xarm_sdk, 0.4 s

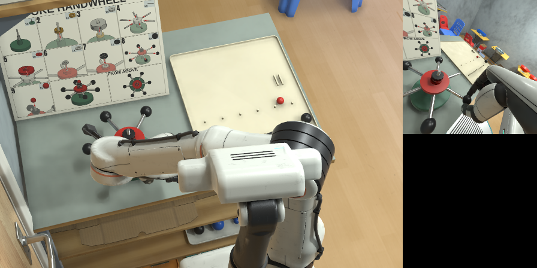R 389 177 994, 8 3 -100, 36 -93 0, 12, tips 23 43 176, 22 89 179, 10 64 89, -14 61 79, -31 59 72. Base. Camera -352 344 2333, 51 -19 -84, -30 -95 3
arm.set_servo_cartesian([389.3, 177.4, 993.6, 179.9, -5.0, 21.3])
arm.set_gripper_position(74)
arm.move_thumb(22.6, 43.2, 176.1)
arm.move_index(21.6, 89.0, 178.6)
arm.move_middle(9.6, 63.7, 88.7)
arm.move_ring(-14.2, 61.0, 79.3)
arm.move_little(-31.0, 59.3, 72.1)
base.move(0.0, 0.0, 0.0)

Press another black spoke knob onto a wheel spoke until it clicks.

arm.set_servo_cartesian([391.1, 177.3, 991.2, 179.9, -5.0, 21.4])
arm.set_gripper_position(0)
arm.move_thumb(23.6, 51.3, 174.1)
arm.move_index(22.9, 79.3, 176.2)
arm.move_middle(9.5, 63.9, 88.8)
arm.move_ring(-14.4, 61.4, 79.0)
arm.move_little(-30.3, 58.9, 72.5)
base.move(0.1, 0.0, 0.0)
